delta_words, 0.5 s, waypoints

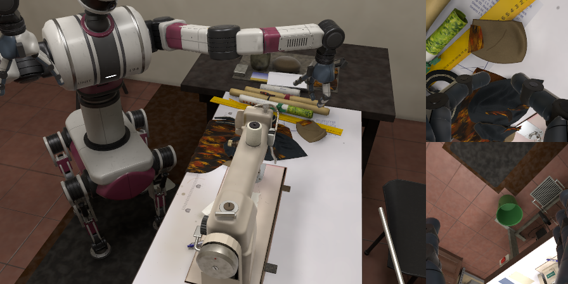R -492 566 975, 0 100 0, 87 0 49, 126, tips 0 -75 145, 23 74 147, 0 74 147, -23 74 147. L 347 751 1187, -2 100 3, 36 3 -93, 23, tips 0 25 144, 23 -100 132, 0 -15 145, -23 -100 132. Camera 1649, 0 62 79, 100 0 0

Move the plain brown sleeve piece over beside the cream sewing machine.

R away 1 tipaway 0t500500500i500500500m500500500r500500500 L right 29 down 14 near 24 ccw 12 open 7t500499501i500496497m500493502r500496497
